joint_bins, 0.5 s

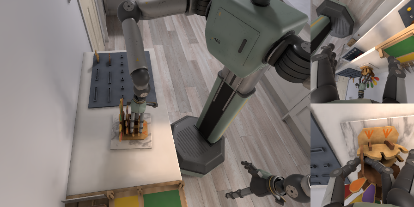R joints 89 20 -116 97 -68 -12 106, 510 -123 95, 11 -11 -99, 49 87 -4, 10, tips 0 -14 146, 23 104 128, 0 13 146, -23 103 128. L joints 93 102 -108 120 -63 13 -58, 333 411 184, 10 -41 -90, 97 24 0, 126, tips 0 76 145, 23 -74 147, 0 -74 147, -23 -74 147. Torso joints 838. Base. Camera 740 371 954, -34 -48 -81, -84 53 4

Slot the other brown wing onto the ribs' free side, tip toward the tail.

128 128 128 128 128 128 128 36 128 124 128 128 128 128 128 127 128 128 128 128 128 128 128 128 128 128 128 255 128 128 128 128 128 128 128 128 128 128 128 128 128 128 128 128
